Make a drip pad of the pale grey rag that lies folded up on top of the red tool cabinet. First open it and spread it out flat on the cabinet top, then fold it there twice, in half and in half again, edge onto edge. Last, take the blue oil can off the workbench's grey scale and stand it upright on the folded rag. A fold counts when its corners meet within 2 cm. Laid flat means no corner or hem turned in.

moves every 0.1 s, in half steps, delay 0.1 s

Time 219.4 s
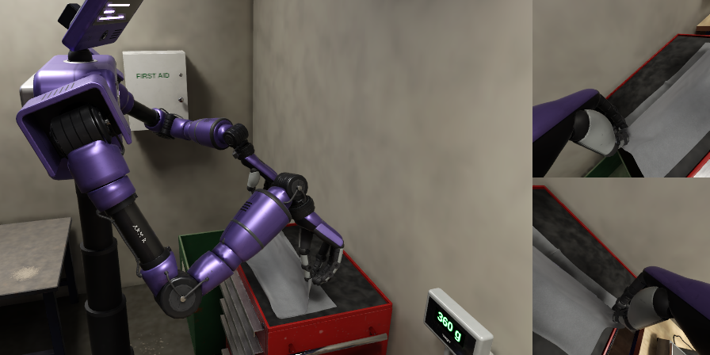C521 R541715579480596479592525529000t526575718i538594722m507591720r478588713l452591691e437686516 L493715716479597489403478489000t527422714i537399720m507406718r478406713l452403691e374642791

R526538509498500506500 L527532512498498509500
R528540510498500506500 L528536513496498507500r500501500
R528540510498500506500 L527538512498498509500t502478491m500505498
R526538509499500507500 L525536511499498507500
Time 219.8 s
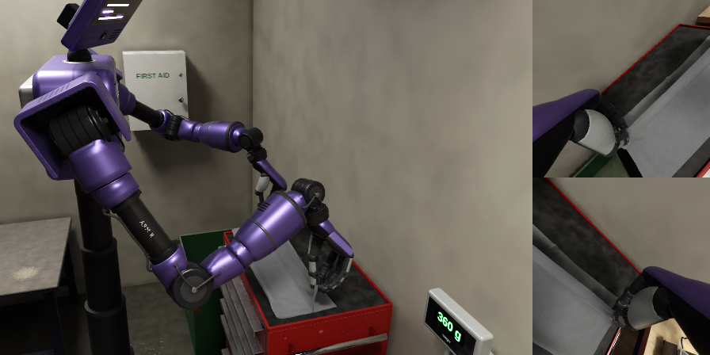C521 R546723580472593476590534528000t526575718i538594722m507591720r478588713l452591691e442684520 L498722717470594486406468491000t527422714i537399720m507406718r478406713l452403691e380643787

R526536509499500504500 L525534511499498507500
R526538509499500504500e546468520 L527534512498498509500i499520493
R525540511499500504500e552460510 L527536512498498509500t503477491m501505498
R525536508499500504500e547462519 L525534511498498506500
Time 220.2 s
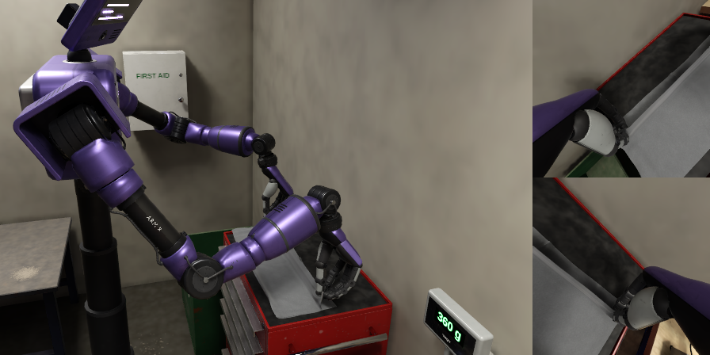C521 R552732583463589473586544527000t527575718i538594722m507591720r478588713l452591691e453677525 L504730719459590483410457493000t527422715i538399720m507407718r478407713l452403691e390644779

R514520502 L513520506m501506498l500501500
R502504501504500495500 Lr500501500
hold
L496498502504498495500m500506497
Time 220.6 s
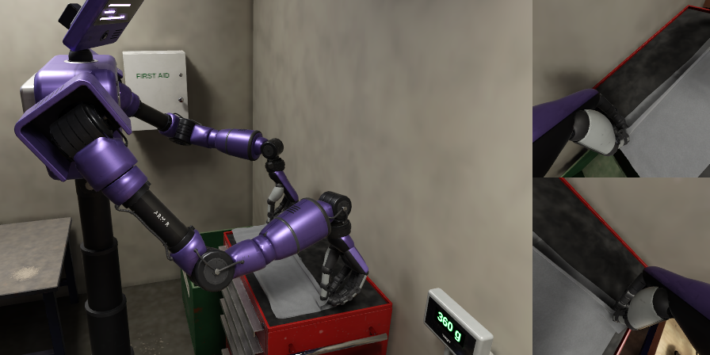C521 R554736583460587472584547527000t527575718i538595722m507591720r478588713l452591691e455675526 L507734720456588482411454493000t528422715i538399720m507407718r478407713l452404691e392644777

hold
hold
hold
hold
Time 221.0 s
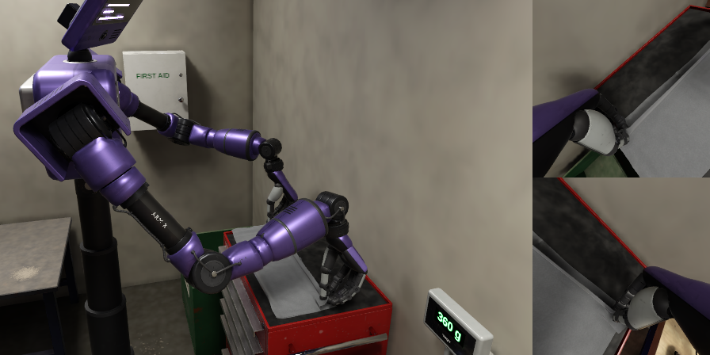C521 R554736583461588473585546527000t527575718i538594722m507591720r478588713l452591691e454676525 L507734720458589483411456492000t528422715i538399720m507407718r478408713l452404691e392644777

hold
hold
hold
R500500500
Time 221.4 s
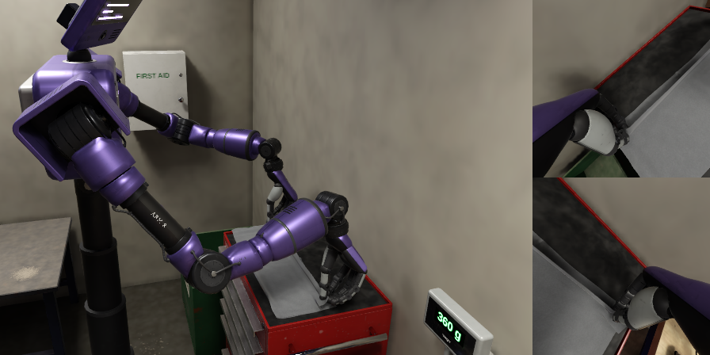C521 R554736583461588473585545527000t527575718i538594722m507591720r478588713l452591691e454676525 L507734720458589483411456492000t528422715i538399720m507407718r478408713l452404691e392644777

hold
hold
hold
hold
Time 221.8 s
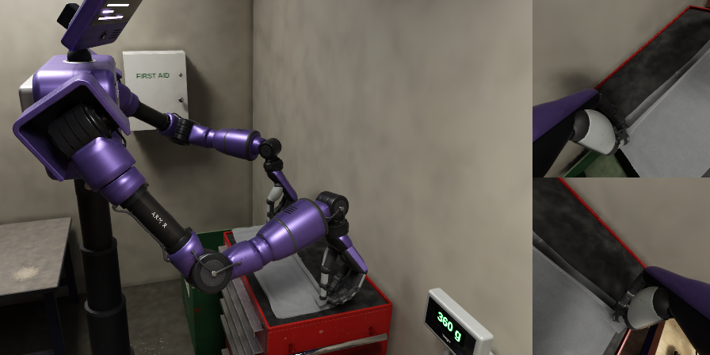C521 R554736583461588473585545527000t527575718i538594722m507591720r478588713l452591691e454676525 L507734720458589483411456492000t528422715i538399720m507407718r478408713l452404691e391644777

hold
hold
hold
hold
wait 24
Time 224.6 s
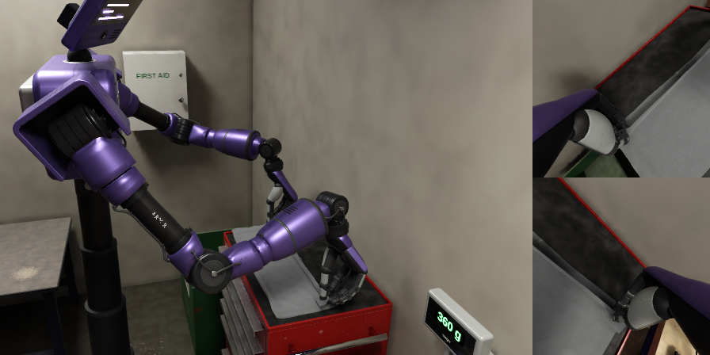C521 R554736583461588473585545527000t527575718i538594722m507591720r478588713l452591691e454676525 L507734720458589483411456492000t528422715i538399720m507407718r478408713l452404691e392644777

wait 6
R506498502 L500500503
R512500505 L505500504
R515500504 L507500504
R513502503 L507500504
R507500504 L503500503
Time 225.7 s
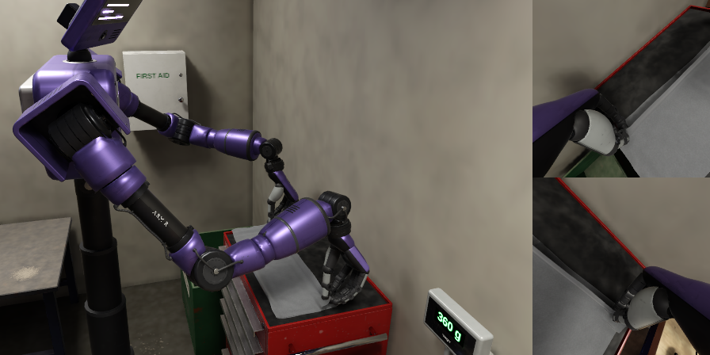C521 R557736584461588473585546527000t527575718i538594722m507591720r478588713l452591691e456674527 L508735721457589483411456492000t528422715i538399720m507407718r478408713l452404691e393644776

hold
hold
hold
hold
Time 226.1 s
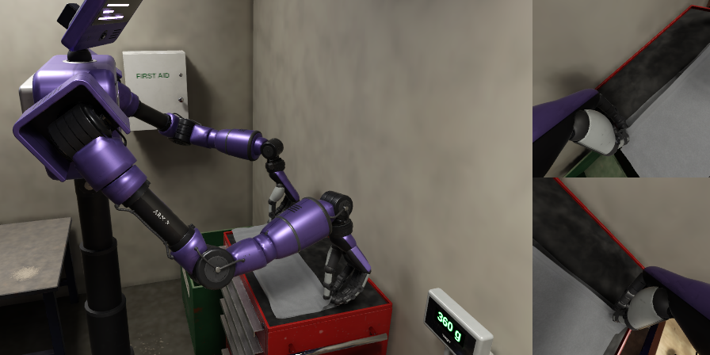C521 R557736584461588473585546527000t527575718i538594722m507591720r478588713l452591691e456674527 L509735721458589483411456492000t528422715i538399720m507407718r478408713l452404691e393644776

hold
hold
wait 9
R500498500t503529488i497478492m501491496r500502500l500502500 L499496502t502481492i497518493m500504498r500499500l500499500
R503498500t501512494i498495497m500500497r500508500l500508500 L500494503t500495497i498510496m500498499r500494500l500494500
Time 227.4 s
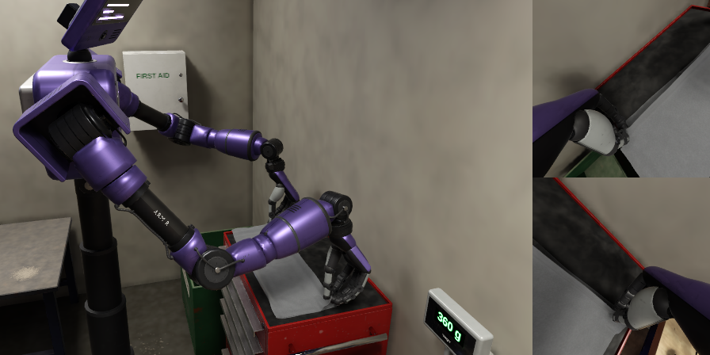C521 R558736584461588473585545527000t527575718i538595722m507591720r478588713l452592691e456674527 L509735721458589483411456492000t527422715i538399720m507407718r478408713l452404691e393644776

Rt500492499i499504498m500510499r500511499l500514500 L502494501t499512502i499501499m500491501r500489500l500489500
Rt500485500i499510500m500513500r500511499 Lt499518503i500498499m500489501r500489500l500489500
Rt500482501i499513499m501512500r500510500l500510500 Lt499519504i500496500m500490502
Rt500488501i500507499m500506500l500505500 Lt500510502m500496501
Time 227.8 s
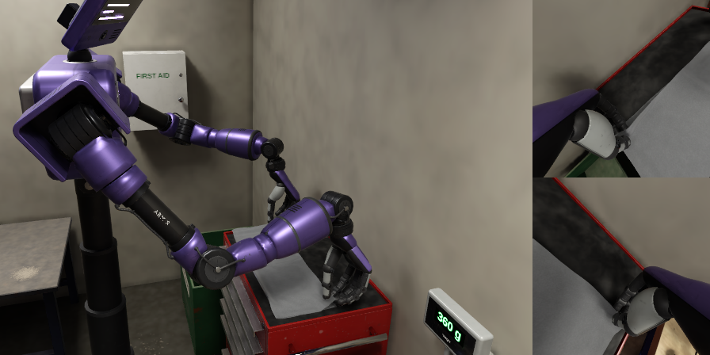C521 R558736584461588473585545527016t526562717i537604721m507603719r478601712l452606691e457674527 L509734721458589483411456492015t526438717i537397719m507396719r478396712l452392691e393644776

Rt500497500i500500498m500501500 Lt500502500
Rt500501500 Lm500501500
R499498502t500502500i500498500
hold
R496496502
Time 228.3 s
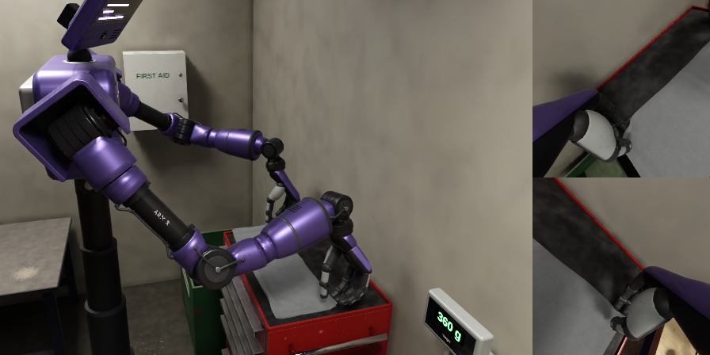C521 R558736585462588473585545527019t526559718i537604719m507605719r478605712l452609691e457673527 L509734721458589483411456492018t526440717i537396719m507396719r478395713l452392691e393644776

hold
L498496499
hold
R504498501501500498500 L504496501500500497500
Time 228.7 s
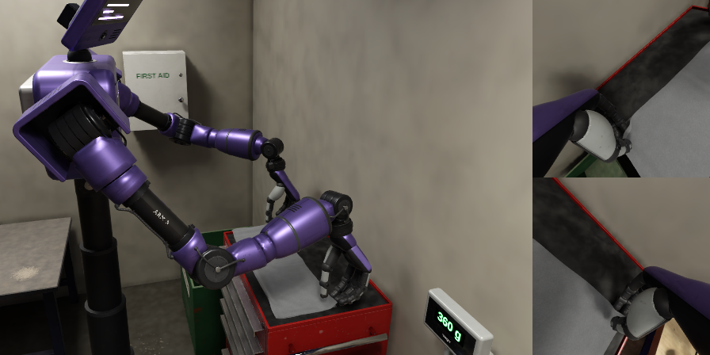C521 R558736585462588473585545527018t526560718i537604719m507605719r478605712l452609691e456674527 L509734721458589483411456492018t526440717i537396719m507396719r478395713l452392691e393644776

R515496504504500493500 L515496504504500493500
R520494507505500488500 L522496508505500488500
R520494507504500485500 L525494508503500487500
R519492505506502484500t500491500i500509500m500508500r500509500l500509500 L525496508503500487500e520496485
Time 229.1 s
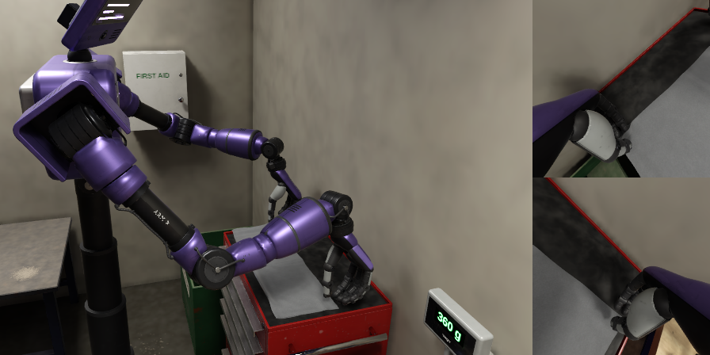C521 R562736586467591475587540528018t526560718i537604719m507605719r478605712l452609691e456674527 L514734722463592485408461491018t526440717i537396719m507396719r478395713l452392691e393644776

R516488506507502482500t500489500i500511500m500511500r500511500l500511500 L525496508503500487500
R513476503505500481500m500509500 L521486510506498484500t500509500i500492500m500491500r500491500l500491500
R509462502505500478500 L513468506507498480500t500511500i500489500m500489500r500489500l500489500
R500448500508500475500 L504448501509500474500
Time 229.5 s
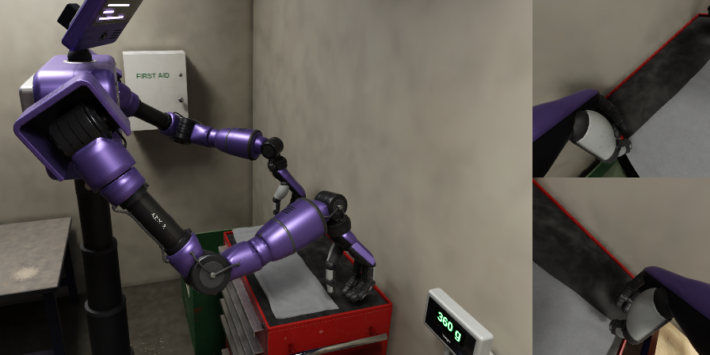C521 R567732588480596479592526529039t526549718i537615719m507615719r478615712l452619691e451678522 L520732725472595488405471490027t526444717i537392719m507391719r478391712l452387691e391643779

R491436498509500474500 L494430498509500471500r500496500
R488430495511500475500 L488420495509500471500
R491430495509500476500 L488420495509502471500
R494448498506500484500 L490442497507502480500
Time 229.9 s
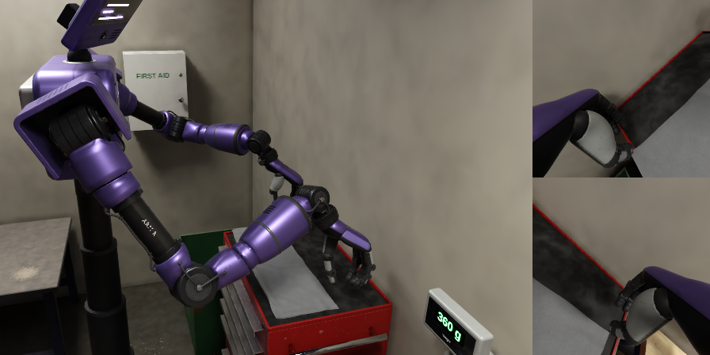C521 R568718588501599486595503530040t526549718i537615719m507615719r478616712l452620691e442683514 L521716725496600495401496488040t526451717i537385719m507385719r478384713l452381691e379643787

R496476499 L494474498
hold
hold
hold
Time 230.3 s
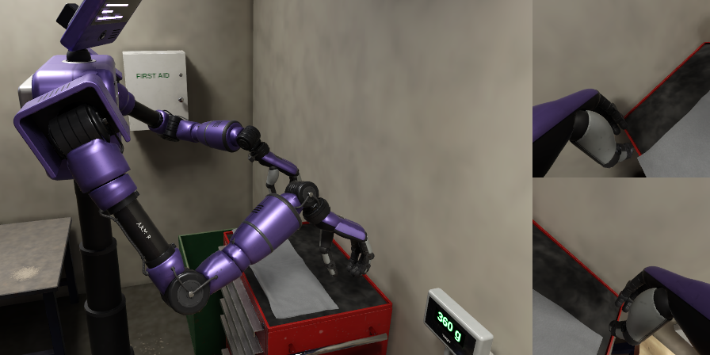C521 R567713588507599488595497530040t526549718i537615719m507615719r478616712l452620691e441684513 L521711725504600497401503488040t526451717i537385719m507385719r478384713l452381691e378643788

hold
R463492532500486503500 L489498501501512496500t500501500i500499500m500499500r500499500l500499500e507492501
R436494564499472504500 L487502503502522491500e493488512
R423494579499466504500 L485502506502526491500l500499500
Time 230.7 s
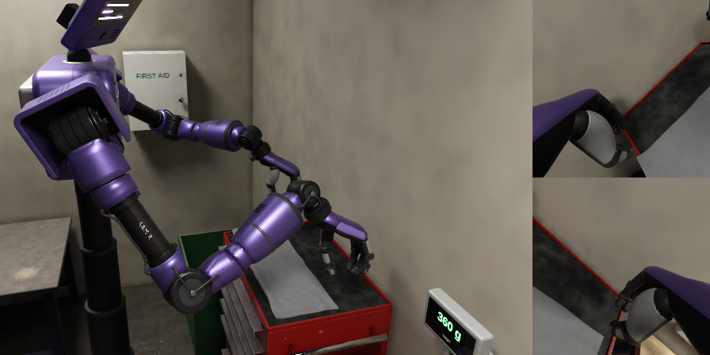C521 R563713592505599488593500537040t526549718i537615719m507615719r478616712l451620691e441684513 L521711725504600498400503495040t526451717i537384719m507385719r478384713l452380691e376641791

R422492581499468507500 L482500506501526490500
R422492578501468508500 L483500504501524490500
R426492576501466508500 L485502503499524492500
R424492578501466508500 L483502504501524493500
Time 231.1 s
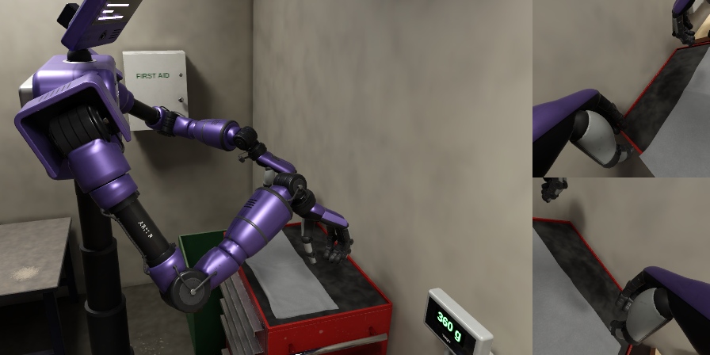C521 R547712610505599488581503559040t526549718i537615719m507615719r478616712l452620691e440685516 L518712726510599498402510515041t526452717i537384719m507384719r478383713l452380691e369638796

R423492579501468511500 L485502506501524493500
R423490579501468511500 L483502504499526492500
R424490578502468510500 L483502504499526492500
R423492579502468510500 L483502504501524493500t500501500
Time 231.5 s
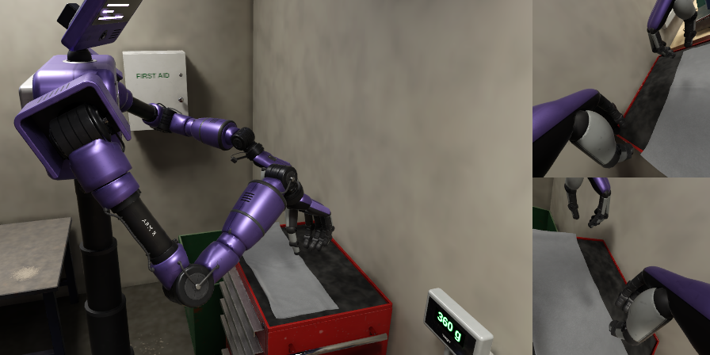C521 R533711625503599487566508575040t526549718i537615719m507615719r478616712l452620691e442684521 L516712726515599498407515532041t526452717i537384719m507384719r478383713l452380691e366635799

R425492580502468510500e537478537 L485502503499524492500
R426498582501470508500e550468531 L485504503499524492500
R429502584499470507500e555460534 L485510503498524493500
R431508588499472507500e556456539 L484514500495524493500
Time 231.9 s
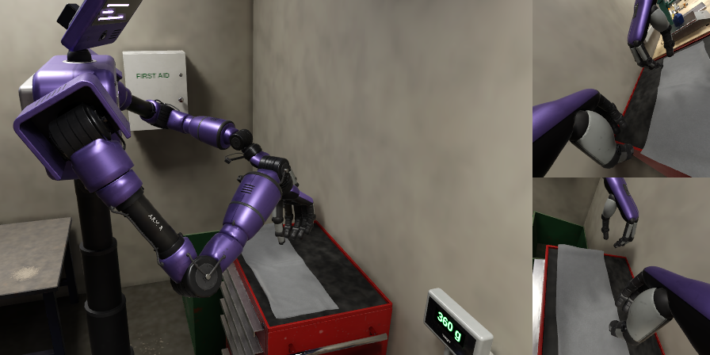C521 R516710645501599486543513589040t526549718i537615719m507615719r478616712l452620691e450679528 L514713727522597495418521553042t526452717i537384719m507384719r478383713l452380691e361630803

R434510588498474506500e558450543 L483518499494522492500
R434510588498474506500e543460557 L483522499494522492500
R434508588500474506500 L484524494494522492500
R431510588500474506500 L484524494494522492500
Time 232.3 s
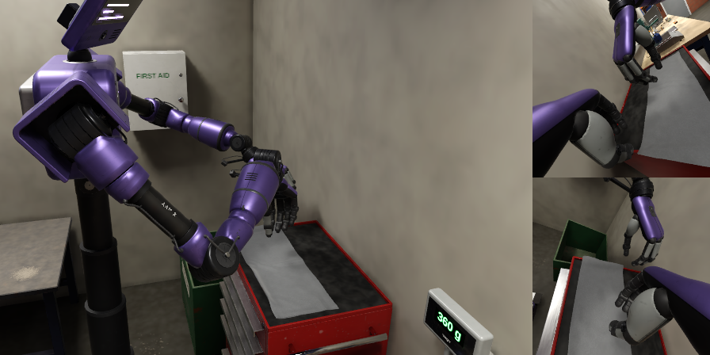C521 R504713662501598480525519595040t526549718i537615719m507615719r478616712l452620691e459671536 L511717726526596488429527565042t526452717i537384719m507384719r478383713l452380691e359630804

R431512588500474506500 L484524491494522492500
R430510590500474506500 L484524491494524492500
R433510590500474503500 L484528494494524492500
R431512591500474503500e505462585 L485526493492522494500e533548457
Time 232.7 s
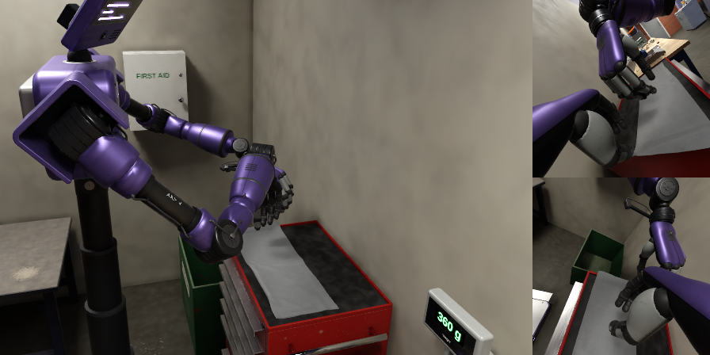C521 R488716683501597475502525597040t526549718i537615719m507615719r478616712l452620691e459666560 L508723724531592477447536577042t526452717i537384719m507384719r478383713l452380691e356642799

R434514591502476501500e526438574 L485526493494520495500
R441520586504480501500e537426565 L491514489497512497500
R448524584502480501500e535416574 Li501493501
R460526582499482504500l496506500e526410590 Li501493501
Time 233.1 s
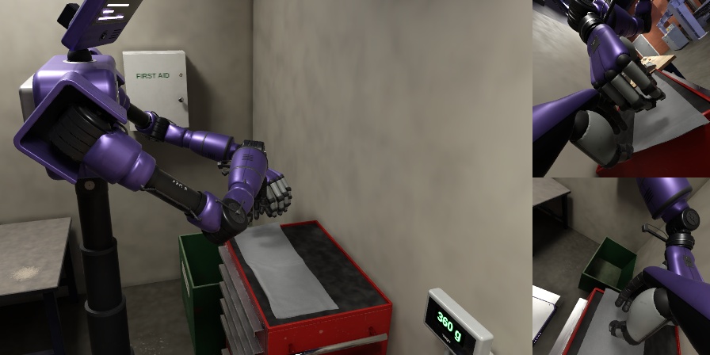C521 R475721701505596474488526596040t526549718i537615719m507615719r478616712l454617691e465654571 L507726726532588464459547578041t526452717i537386719m507384719r478383713l452380691e358649794

R468526575495484506500l497504500e513410600
R484516547e500434587 Li499500500
R499500520495494506500 Li500502500
Rl499499500
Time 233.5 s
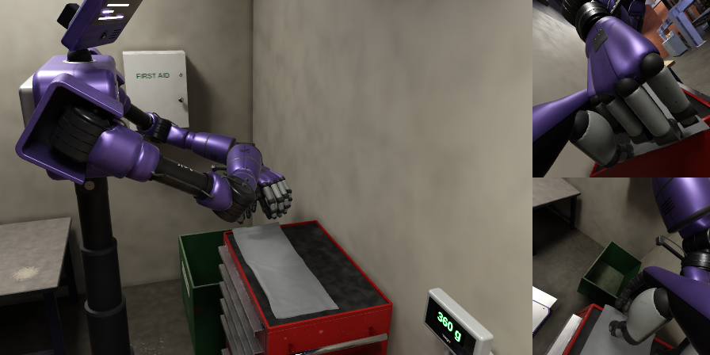C521 R470726713509596474481527594040t526549718i537615719m507615719r478616712l452622691e468643581 L507726723529589464459545579043t526453717i537382720m507384719r478383713l452380691e360648794

Rl499498500 Li500501500
R502496501r500501500
R496500505495486503500e499468541 L494508495
R490502502494472500500e507452545 L494510495509496495500t501499501
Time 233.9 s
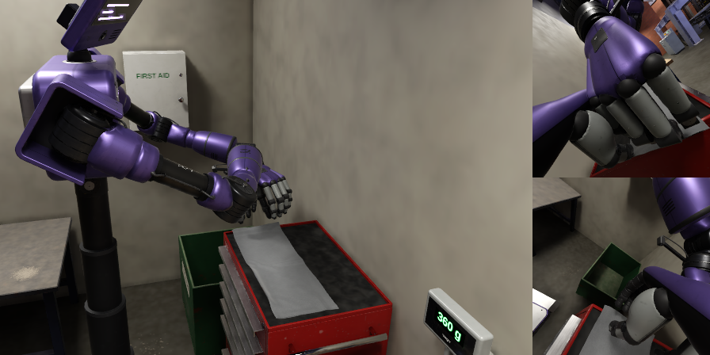C521 R469726713508597477479524595040t526549718i537615719m507615719r478616712l452620691e470643579 L507726723528590466459543580043t526453717i537384720m507384719r478383713l452380691e360647794

R488502498494468498500l500500499e508450540 L495508493507496498500
R484502497497468497500e506458534 L498506493506496500500
R484504494500470497500e501476524 L498506499503498500500
R485504496501474498500l500500501 L500504503
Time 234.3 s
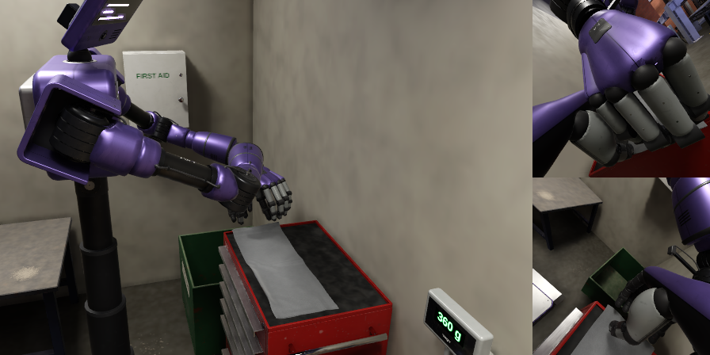C521 R468728713517596478457527586040t526549718i537615719m507615719r478617713l451620690e473634582 L507729722528591469458541581042t527452718i537384720m507384719r478383713l452380691e360647794

R491502495500484500500 L499502502500500500500
hold
R498498499
hold
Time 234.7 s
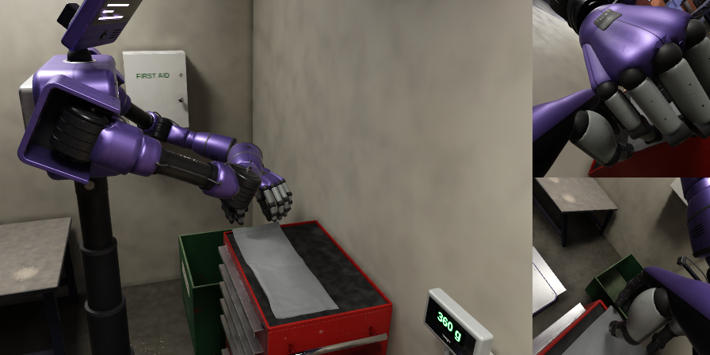C521 R467728712520596481449527582040t526549718i537615719m507615719r478617713l452620691e473634583 L507729723528591468458541581042t527452718i537384720m507384719r478383713l452380691e360647794

hold
hold
R497496497
hold
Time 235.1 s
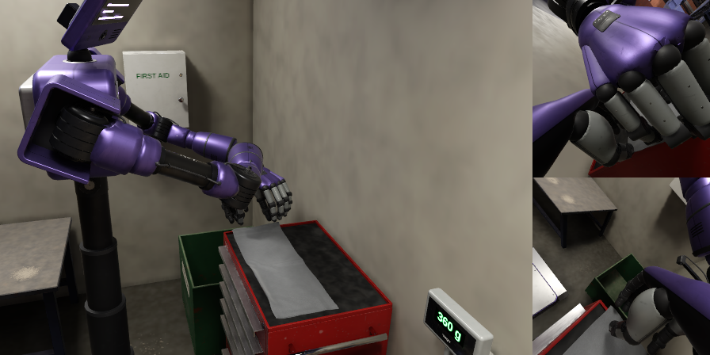C521 R467728712519596480449527582040t526549718i537615719m507615719r478617713l452620691e473634583 L507729723528591468458541581042t527452718i537384720m507384719r478383713l452380691e360647794

hold
R497498497
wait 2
R502524501501500498500 L500522500
R505546504 L500542503
